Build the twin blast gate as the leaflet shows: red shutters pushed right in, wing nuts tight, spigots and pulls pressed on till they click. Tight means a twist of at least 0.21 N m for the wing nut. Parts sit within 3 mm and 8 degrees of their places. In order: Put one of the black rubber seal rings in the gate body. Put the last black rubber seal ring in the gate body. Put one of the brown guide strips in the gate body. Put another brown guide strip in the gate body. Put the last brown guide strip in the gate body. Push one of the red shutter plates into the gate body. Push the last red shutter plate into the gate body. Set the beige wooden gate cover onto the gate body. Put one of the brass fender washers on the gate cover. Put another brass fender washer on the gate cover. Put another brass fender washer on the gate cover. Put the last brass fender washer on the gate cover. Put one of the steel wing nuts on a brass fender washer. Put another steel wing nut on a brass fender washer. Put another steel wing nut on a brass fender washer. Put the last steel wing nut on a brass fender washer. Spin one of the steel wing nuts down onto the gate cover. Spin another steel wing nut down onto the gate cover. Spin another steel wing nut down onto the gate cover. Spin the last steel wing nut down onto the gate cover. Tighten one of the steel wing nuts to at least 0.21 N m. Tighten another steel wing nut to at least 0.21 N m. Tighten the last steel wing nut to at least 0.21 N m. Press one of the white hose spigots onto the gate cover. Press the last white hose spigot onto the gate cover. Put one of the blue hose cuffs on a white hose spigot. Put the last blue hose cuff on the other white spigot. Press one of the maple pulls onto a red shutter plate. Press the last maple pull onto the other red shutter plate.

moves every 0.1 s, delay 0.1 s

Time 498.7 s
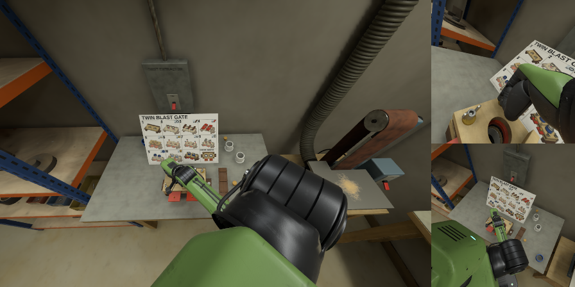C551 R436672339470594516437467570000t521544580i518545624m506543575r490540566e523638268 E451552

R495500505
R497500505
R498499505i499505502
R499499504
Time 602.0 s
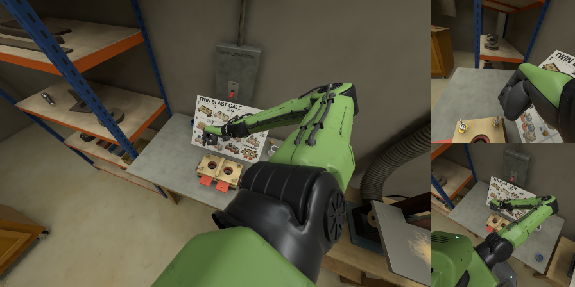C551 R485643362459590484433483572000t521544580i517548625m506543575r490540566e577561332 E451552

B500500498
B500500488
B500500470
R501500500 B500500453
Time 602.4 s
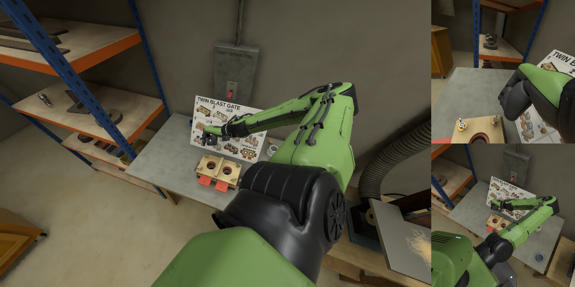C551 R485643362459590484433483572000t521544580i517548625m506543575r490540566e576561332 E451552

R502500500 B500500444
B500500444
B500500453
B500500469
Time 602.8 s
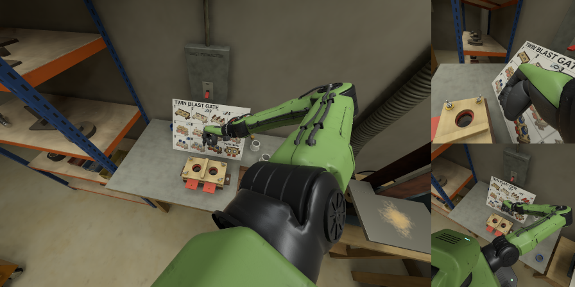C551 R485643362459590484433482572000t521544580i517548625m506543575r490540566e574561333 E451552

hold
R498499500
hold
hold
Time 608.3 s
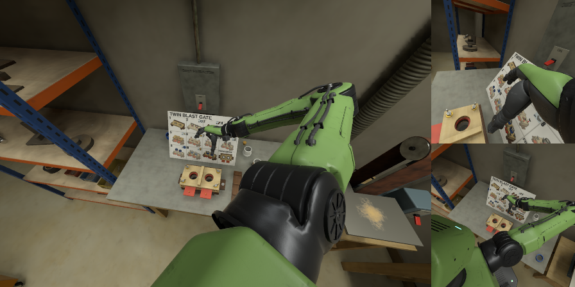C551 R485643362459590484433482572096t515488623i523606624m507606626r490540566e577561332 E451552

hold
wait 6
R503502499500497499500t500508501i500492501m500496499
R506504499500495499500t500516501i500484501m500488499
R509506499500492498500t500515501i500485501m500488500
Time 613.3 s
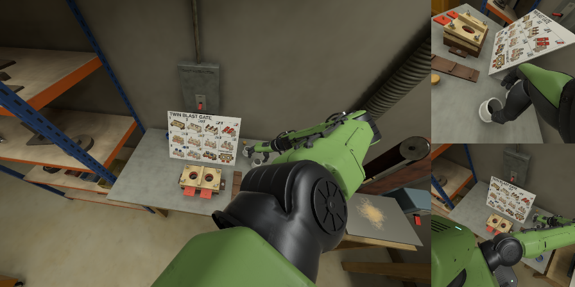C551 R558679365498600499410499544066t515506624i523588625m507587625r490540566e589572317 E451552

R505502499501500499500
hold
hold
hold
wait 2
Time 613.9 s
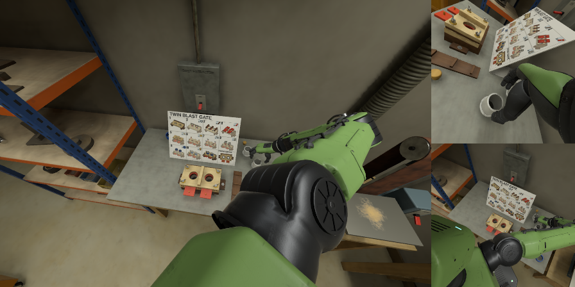C551 R561680365500600500410500544066t515507624i523588625m507587625r490540566e589573316 E451552

R500505500e500504500
R500513500e500513500
R500520500e500520500
R500521501e500521501
R499518501e500518501
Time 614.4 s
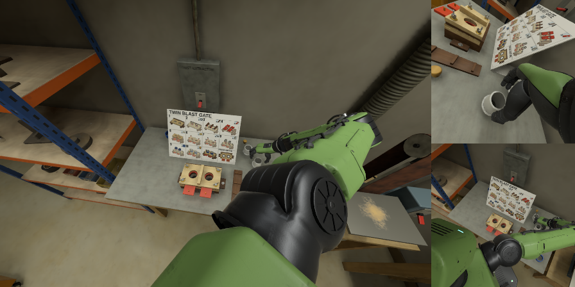C551 R561680365500600501410500544066t515506624i523588625m507587625r490540566e589573316 E451552

R499510500e500510500
hold
R500499499
hold
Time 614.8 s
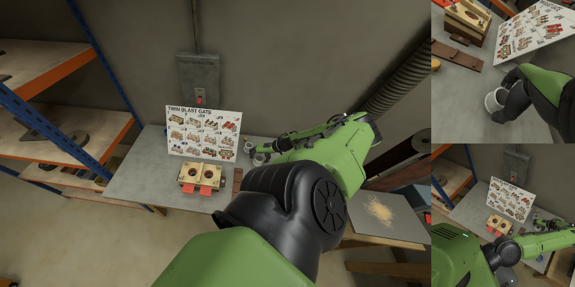C551 R561680365500600500410500544066t515507624i523588625m507587625r490540566e589573316 E451552

hold
Rt500502500i500498500m500498500
Rt500505500i500495500m500495500
Ri500495500
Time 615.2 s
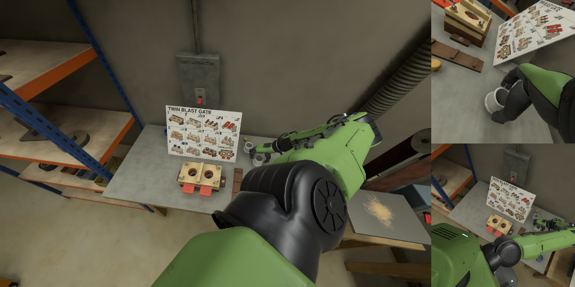C551 R561680365500600500410500544064t515507624i523587625m506586625r490540566e589573316 E451552

Rt500505500i501495500m500495500
Rt500504500i501495500m500495500
Rt500504500i500495500m500495500
Rt500504500i500495500m500495500
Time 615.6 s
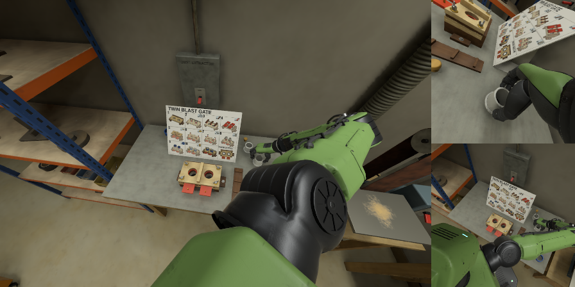C551 R561680365500600500410500544052t515513624i524580625m506580625r490540566e589573316 E451552

Rt500504500i500495500m500495500
Rt500504500i500495500m500496500
Rt500504500i500495500m500496500
Rt500499500i500495500m500501500
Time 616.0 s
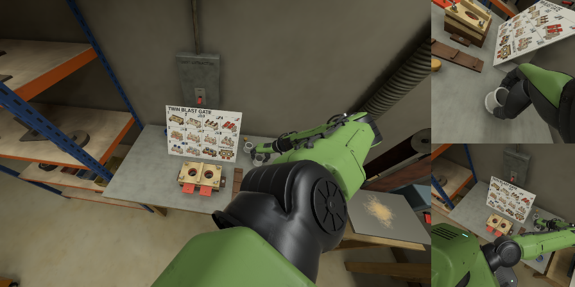C551 R561680365500600500410500544043t515516624i524575625m506575625r490540566e589573316 E451552

Rt500504500i500499500m500498500r500500499
Rt500512498i499496499m500496499r500500497
Rt501519497i499494499m500492498
Ri499493499r500500497
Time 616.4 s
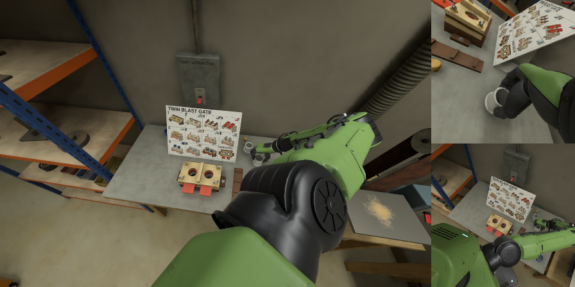C551 R561680365500600500410500544041t515518624i524574625m506574625r490540564e589573316 E451552

Rt501518497i499490499m500490498r500500497
Ri499490498
Rr500500497
Rm499491497r500500497
hold
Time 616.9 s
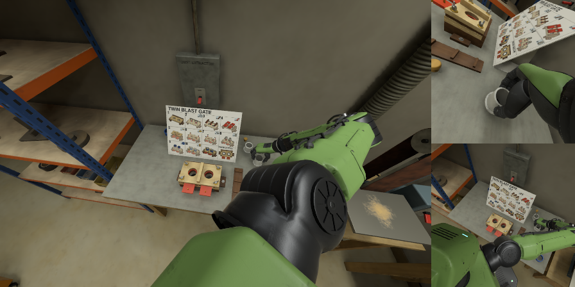C551 R561680365500600500410500544040t515518624i524573625m507573625r490540560e589573316 E451552

R500497500t502518496i499492498r500501497e500496500
R500489500e500489500
R500480500e500481501
R499475499r500501499e499476502
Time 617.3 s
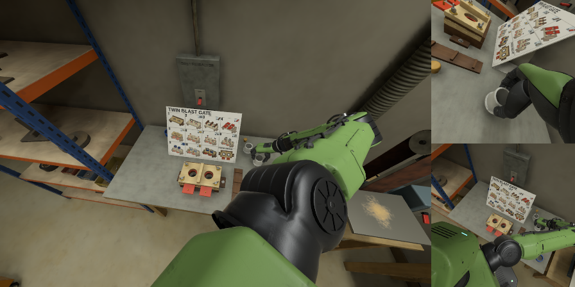C551 R561680365500600500410500544040t516518624i524573625m506573625r490541557e589574316 E451552

R499474499e499475502
R500477499e500477500
R500484499e501484499
R500493499
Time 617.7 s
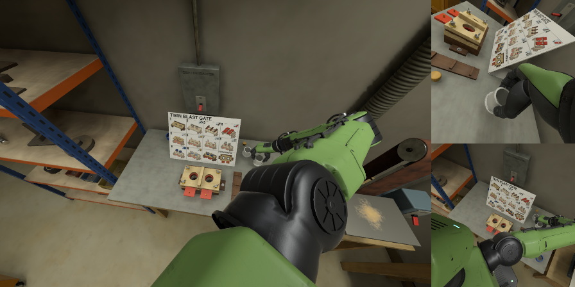C551 R561680365500600500410500544040t516518624i524573625m506573625r490542556e589574316 E451552

hold
hold
hold
hold
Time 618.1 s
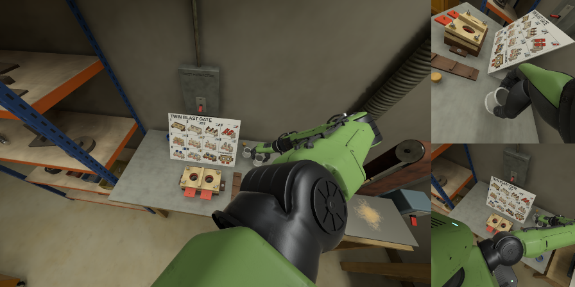C551 R561680365500600500410500544040t516518624i524573625m506573625r490542556e589573316 E451552

R495498500500499500500
R490497499500498500500
R483496499500497500500
R479495498499496500500
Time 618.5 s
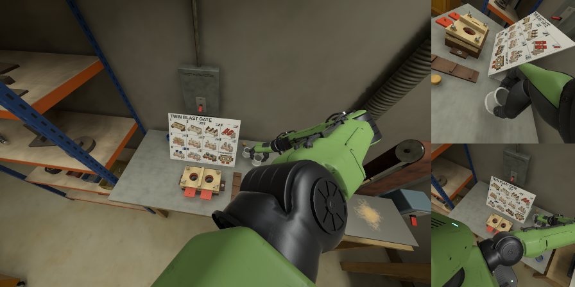C551 R558680365500600500409500542040t516518624i524573625m506573625r490542556e589572317 E451552

R476494497499495500500
R475493496500495500500
R473493496500495500500
R472492496499494501500
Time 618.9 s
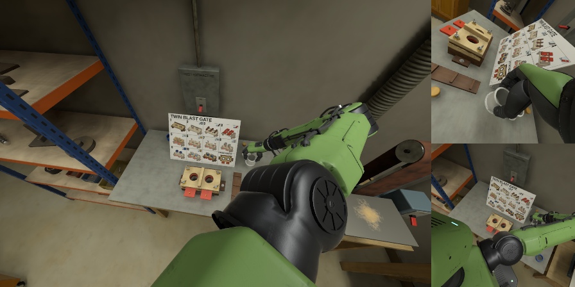C551 R548678363500600500407500536040t516518624i524573625m506573625r490542556e587569321 E451552

R472492496499494501500
R473491497500495500500t500518497r500501499
R474490497500496500500
R475490497500496500500
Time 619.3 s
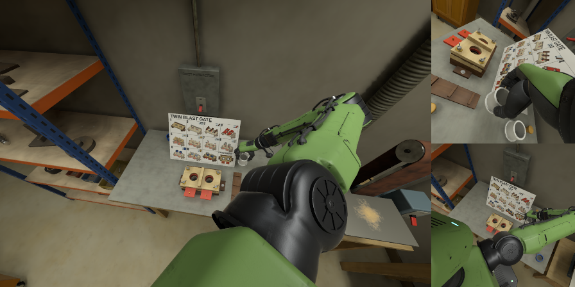C551 R536674362500600499404500528040t515518624i524573625m506573625r490543556e583565326 E451552

R475490497500496500500
R475490497500496500500
R474489497500496501500
R474488497500497501500
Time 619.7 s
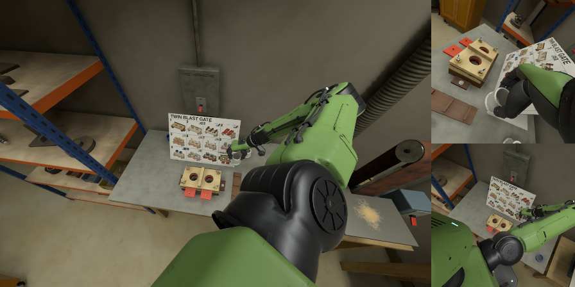C551 R525670361500600499403500522040t515518624i524573625m506573625r490543555e579561330 E451552

R475488499500497500500
R475487500501497500500
R475486499501497500500
R475485497
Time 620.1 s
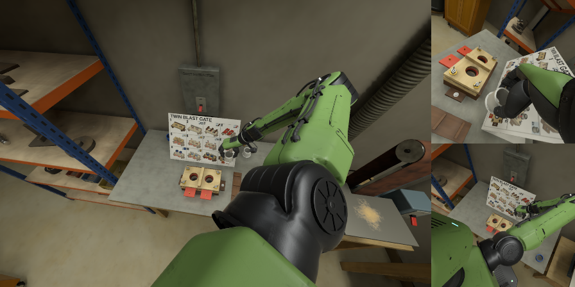C551 R514664360500600499402500518040t515518624i524573625m506573625r490543555e573557335 E451552

R476486496500498500500
R476486495
R476486494
R476485493500499500500
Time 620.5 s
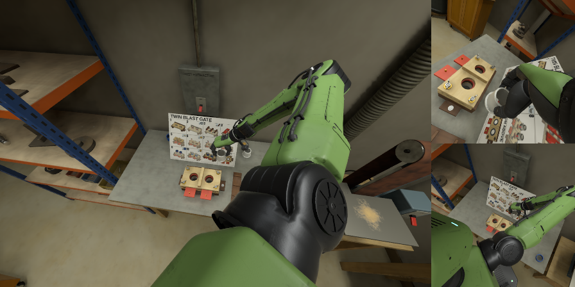C551 R504658358500600500401500516040t515518624i524573625m506573625r490543555e568552339 E451552

R477485494
R478485494500499501500
R479484494500499501500
R479483493
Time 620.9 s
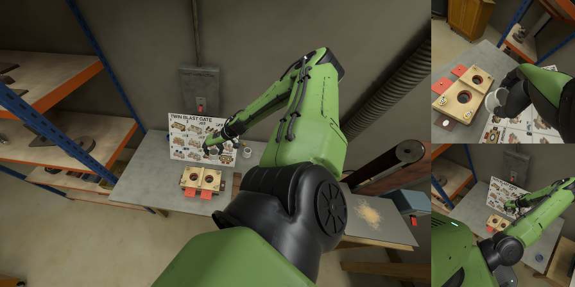C551 R495652356500600500401500514040t515518624i524573625m506573625r490543555e562546342 E451552

R479482492
R478482492
R479482492
R480482491
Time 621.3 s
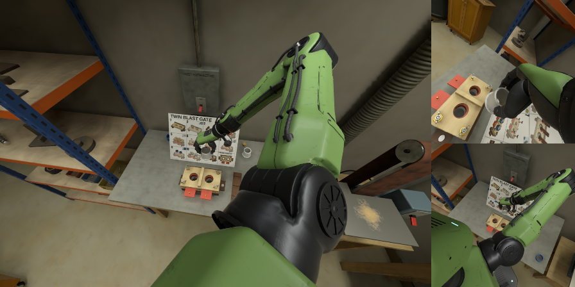C551 R485644353500600500401500514040t515518624i524573625m506573625r490543555e555540344 E451552

R481482490
R482482489
R482482489500501500500
R482481489
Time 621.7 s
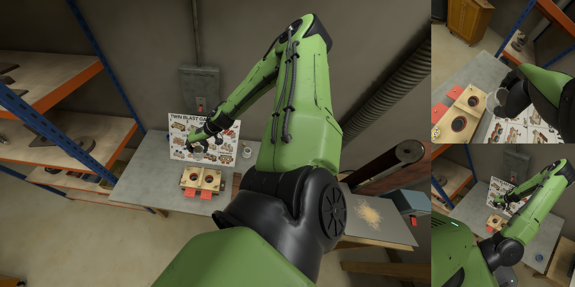C551 R477637348500600500401500514040t515518624i524573625m506573625r490543555e548532345 E451552

R483480489500501500500
R484480489500501500500
R487481489500501500500
R489483490500502500500
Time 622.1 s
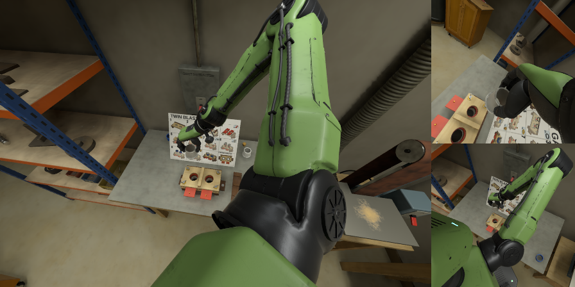C551 R470628344500600500401500516040t515518624i524573625m506573625r490543555e540523345 E451552

R491487492
R494491494
R497495497
hold
